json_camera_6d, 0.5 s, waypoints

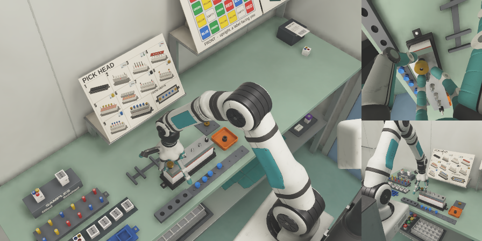R -42 170 1512, 0 63 78, 53 -66 53, 36, tips 0 -26 146, 112 -36 129, 15 21 147, -15 21 147, -112 -36 129. Camera 1409, 0 -63 -78
{"arm": {"position": [-0.042, 0.170, 1.512], "rotation": [-0.846, -0.414, 0.336, 0.533, -0.658, 0.532], "gripper": 0.036, "thumb": [0.000, -0.026, 0.146], "index": [0.112, -0.036, 0.129], "middle": [0.015, 0.021, 0.147], "ring": [-0.015, 0.021, 0.147], "little": [-0.112, -0.036, 0.129]}}

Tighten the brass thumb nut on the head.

{"arm": {"position": [-0.042, 0.170, 1.512], "rotation": [-0.876, 0.375, -0.301, -0.481, -0.681, 0.552], "gripper": 0.036, "thumb": [0.000, -0.025, 0.147], "index": [0.112, -0.036, 0.129], "middle": [0.015, 0.021, 0.147], "ring": [-0.015, 0.021, 0.147], "little": [-0.112, -0.036, 0.129]}}
